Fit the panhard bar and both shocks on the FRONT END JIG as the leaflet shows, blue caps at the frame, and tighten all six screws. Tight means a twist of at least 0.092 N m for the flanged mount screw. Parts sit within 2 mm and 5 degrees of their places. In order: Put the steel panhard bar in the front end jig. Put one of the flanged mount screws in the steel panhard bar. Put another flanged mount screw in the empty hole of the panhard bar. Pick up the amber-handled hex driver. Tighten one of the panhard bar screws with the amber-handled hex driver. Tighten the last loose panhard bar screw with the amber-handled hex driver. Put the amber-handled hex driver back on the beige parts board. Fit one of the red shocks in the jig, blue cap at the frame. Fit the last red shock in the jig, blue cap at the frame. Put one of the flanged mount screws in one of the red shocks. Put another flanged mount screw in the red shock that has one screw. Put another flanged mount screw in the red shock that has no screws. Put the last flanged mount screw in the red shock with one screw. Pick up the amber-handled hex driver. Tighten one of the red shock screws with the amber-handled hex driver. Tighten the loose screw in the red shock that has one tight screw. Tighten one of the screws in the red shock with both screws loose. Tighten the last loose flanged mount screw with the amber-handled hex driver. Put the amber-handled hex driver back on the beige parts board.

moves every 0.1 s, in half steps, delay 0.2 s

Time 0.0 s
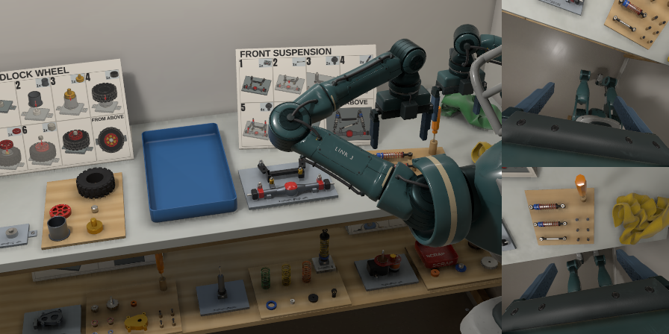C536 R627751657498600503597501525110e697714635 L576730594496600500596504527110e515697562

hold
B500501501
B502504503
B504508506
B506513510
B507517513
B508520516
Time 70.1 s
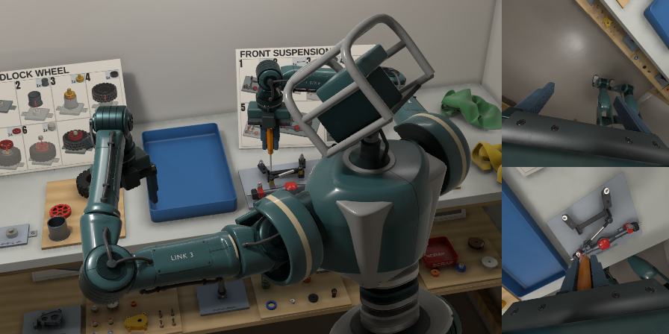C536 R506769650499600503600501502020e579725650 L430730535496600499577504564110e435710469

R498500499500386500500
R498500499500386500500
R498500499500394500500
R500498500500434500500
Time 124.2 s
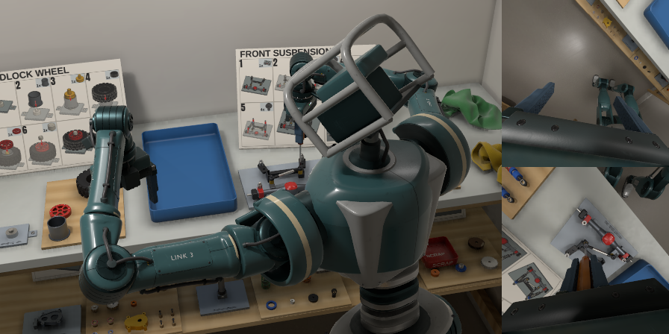C536 R527769657503600500460501408020e599728651 L430730535496600499577504564110e435710469

hold
R499506497
R499512497500506500500
R501510498500536500500
R499504497500568500500
R498504499500584500500
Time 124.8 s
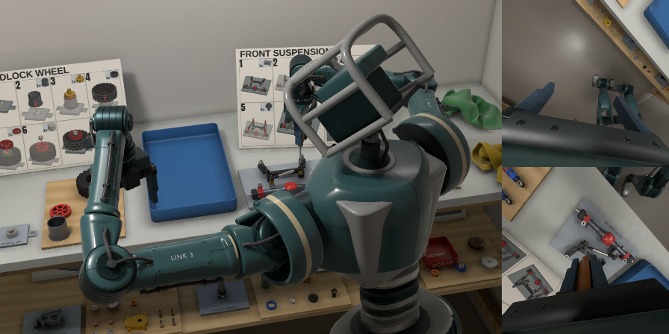C536 R527770656503600500458501409020e599729651 L430730535496600499577504564110e435710469

R498504499500588500500
R498504499499590502500
R498504499499590502500
R498504499500590500500
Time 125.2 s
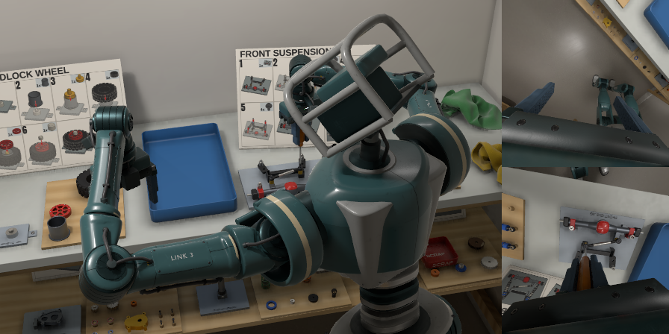C536 R526770656502600498411501454020e599730651 L430730534496600499577504564110e435710469

R498504499498584499500
R500504500498554499500
R500504500500522500500
R500504500500508500505
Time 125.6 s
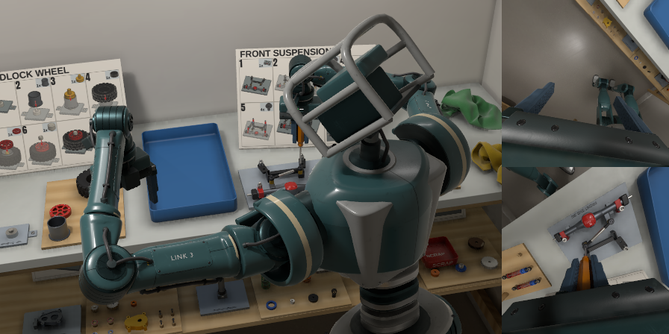C536 R524770656501600497401501511021e599730651 L430730534496600499577504564110e435710469

hold
hold
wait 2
R502504501500484500500
R502502501500470500500
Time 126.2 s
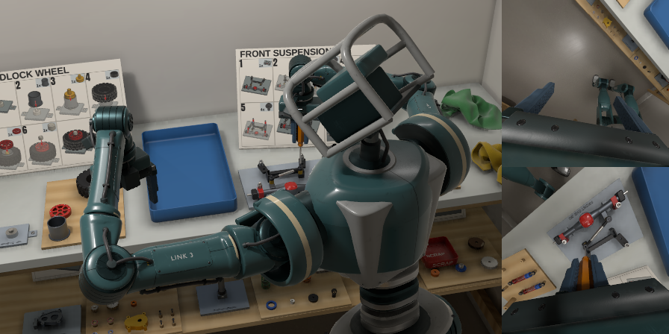C536 R524770656500600497401501516021e599731651 L430730534496600499577504564110e435710469

R500494500500476500500
R503484502500488500500
R516472508500484500500
R535472512500470500500
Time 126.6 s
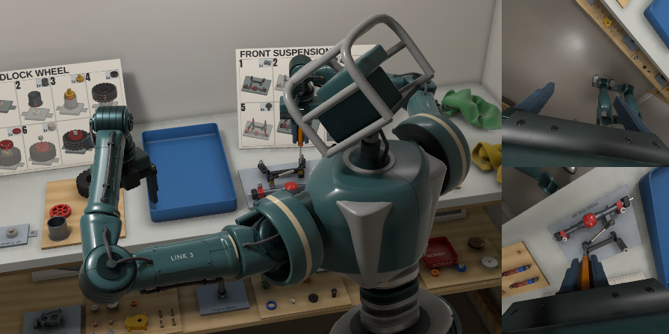C536 R525770656501600497400501502021e599730651 L430730535496600499577504564110e435710469

R561480518500448500500
R585486525500430500500
R598488531500418500500
R606490533499408497500
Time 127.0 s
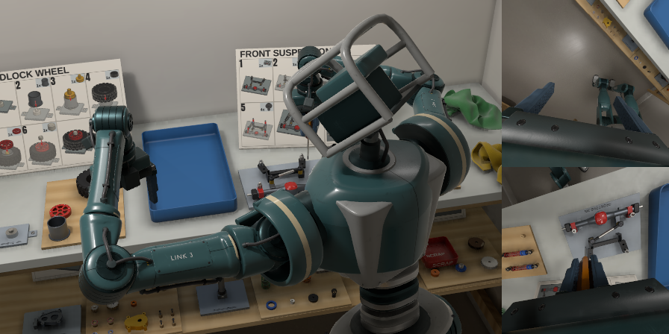C536 R533765658501600498403501478021e606728650 L430730535496600499577504564110e435710469

R608492534499406497500
R607492536500406500500
R608496537500406500500
R608498537500406500500
